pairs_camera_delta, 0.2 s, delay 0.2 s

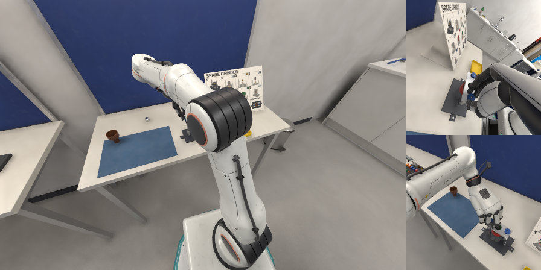R -86 -98 717, 0 70 72, 99 -10 9, 15, tips 22 48 176, 34 85 178, 8 84 178, -14 58 89, -30 57 80. Camera 592, 0 -70 -72

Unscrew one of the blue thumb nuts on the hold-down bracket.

position x=+0 y=+1 z=-1 rotation rx=+0.0 ry=-15.5 rz=-15.5 grip=-15 thumb thumb_x=+2 thumb_y=+26 thumb_z=-9 index index_x=-2 index_y=-14 index_z=-4 middle middle_x=+0 middle_y=-12 middle_z=-5 ring ring_x=+0 ring_y=+1 ring_z=-6 little little_x=+0 little_y=+1 little_z=-5
